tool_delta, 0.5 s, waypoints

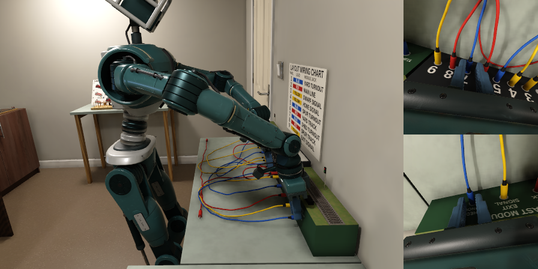R 242 448 658, 17 98 -1, 4 1 100, 20. L 248 449 985, 17 97 -15, 5 14 99, 20. Base. Camera 508, -2 30 95, 100 5 0

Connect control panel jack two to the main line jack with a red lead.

R549515424501500511500 L548576413498500489500 B500500500
